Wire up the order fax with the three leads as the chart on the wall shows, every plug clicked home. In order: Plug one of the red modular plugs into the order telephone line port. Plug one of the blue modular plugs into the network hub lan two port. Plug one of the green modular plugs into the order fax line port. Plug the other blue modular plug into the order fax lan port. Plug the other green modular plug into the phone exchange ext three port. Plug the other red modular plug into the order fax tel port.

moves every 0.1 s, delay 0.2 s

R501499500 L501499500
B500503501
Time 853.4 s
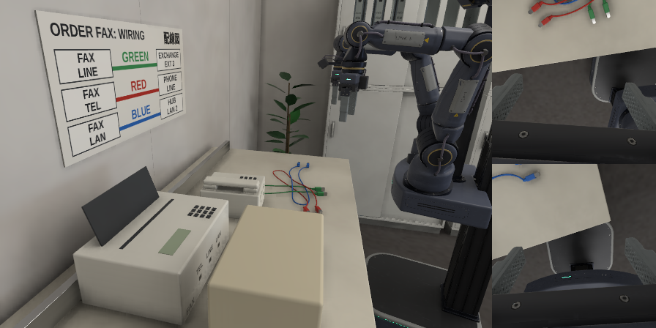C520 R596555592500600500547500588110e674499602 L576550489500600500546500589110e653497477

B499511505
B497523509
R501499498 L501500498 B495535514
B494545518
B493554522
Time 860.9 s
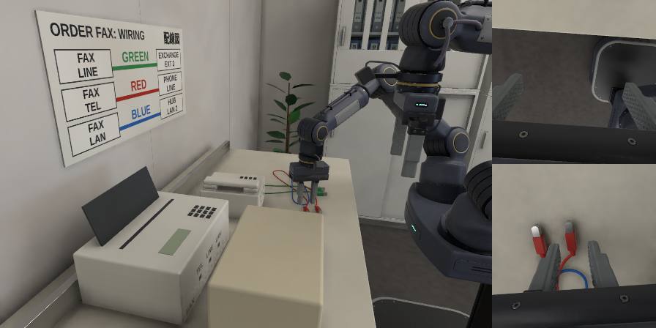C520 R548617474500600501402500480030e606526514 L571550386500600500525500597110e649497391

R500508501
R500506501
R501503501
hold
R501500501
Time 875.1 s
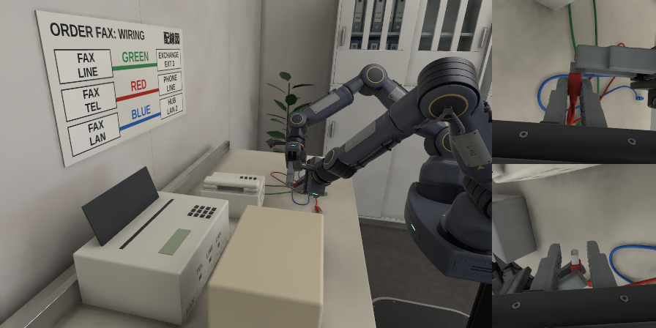C520 R535606489483570431517571568028e612527547 L543608488466562571516429569013e592518398

R498490516 L501500500500500501500
R501493523 L501500500498500501500
R505498531 L501501501496500501500e502496508
R508502536 L501501501493500501500e504492514
R510504540 L500502502490499502500e508486526
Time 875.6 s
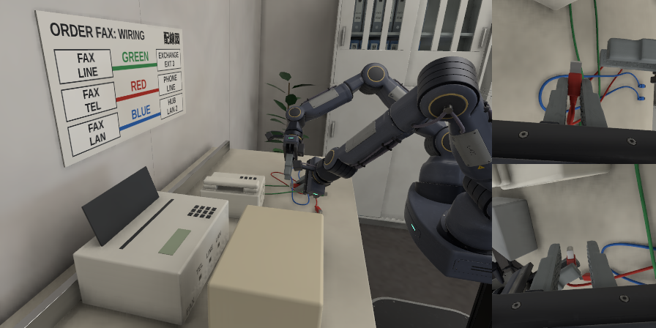C520 R535603498483570431517571568028e615526550 L543608488466563569517431571013e592517399

R509504540 L499503502488498503500
R508504539 L499504502487499503500
R506504533 L499503501486499503500
R505503526 L498501501486499503500
R503502517 L498502500485498503500
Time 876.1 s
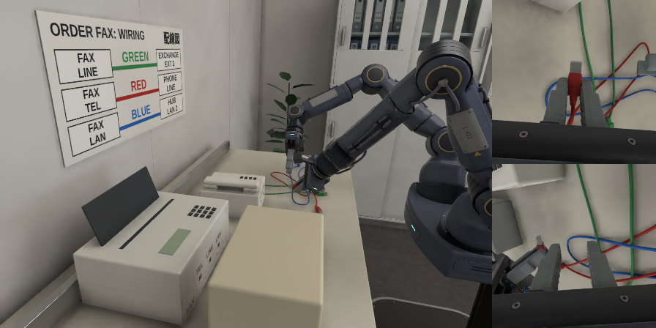C520 R539605518483570431517571568028e619528559 L542610489462574555518448583013e600507420

R502500509 L498503500486498503500
L499502500486498504500
L499502500486498504500
L499501500486499503500
L498501500486499503500
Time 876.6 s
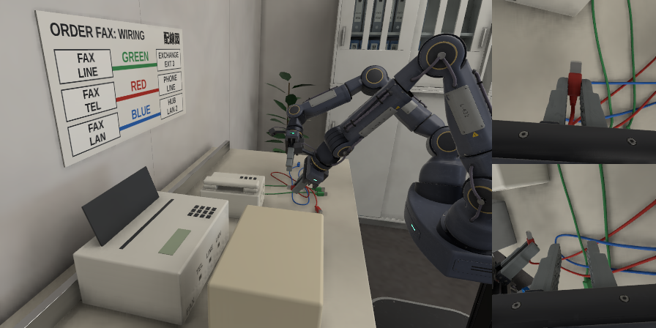C520 R539606523483570431517571568028e619529561 L541611489456583534518471594013e616505450

L498501500486499503500
L499501500487499503500
L499501500489499503500
L500501499491499502500
L500499499494499501500
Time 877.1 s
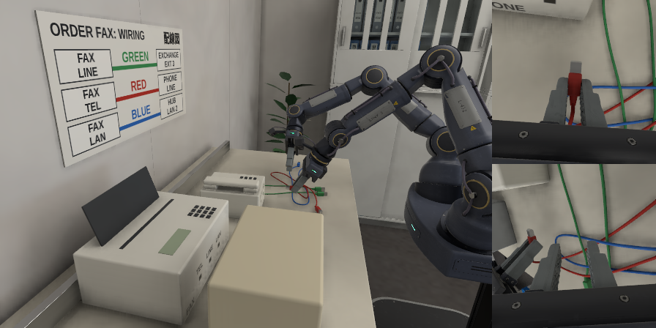C520 R539606523483570431517571568028e619529561 L540612490452587514518494598013e629513472

L500499499497499501500
hold
hold
hold
hold
